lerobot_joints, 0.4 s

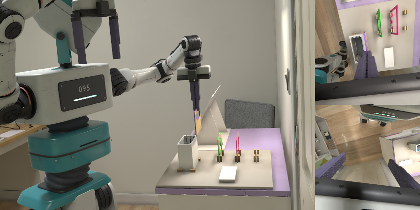R joints 141 17 -82 81 -41 115 -101, 300 -54 1348, 0 0 -100, 0 100 0, 128. L joints 135 92 -108 119 101 -115 -38, 303 443 1096, -1 4 -100, 92 38 0, 2. Torso joints 405. Base. Camera 1144 -856 1396, -62 77 -18, 79 61 -9
{"right_j1.pos": 141.1, "right_j2.pos": 16.9, "right_j3.pos": -82.1, "right_j4.pos": 80.9, "right_j5.pos": -40.8, "right_j6.pos": 115.1, "right_j7.pos": -100.8, "right_grip.pos": 100, "left_j1.pos": 134.9, "left_j2.pos": 92.2, "left_j3.pos": -108.3, "left_j4.pos": 119.1, "left_j5.pos": 100.6, "left_j6.pos": -115.5, "left_j7.pos": -38.3, "left_grip.pos": 1, "t1.pos": 404.5, "forward.pos": 0.0, "left.pos": 0.0, "turn_left.pos": 0.0}

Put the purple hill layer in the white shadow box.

{"right_j1.pos": 141.2, "right_j2.pos": 16.8, "right_j3.pos": -82.3, "right_j4.pos": 80.6, "right_j5.pos": -40.7, "right_j6.pos": 115.2, "right_j7.pos": -101.0, "right_grip.pos": 100, "left_j1.pos": 116.6, "left_j2.pos": 94.8, "left_j3.pos": -90.2, "left_j4.pos": 127.1, "left_j5.pos": 103.7, "left_j6.pos": -113.9, "left_j7.pos": -32.6, "left_grip.pos": 0, "t1.pos": 403.7, "forward.pos": 0.0, "left.pos": 0.0, "turn_left.pos": 0.0}
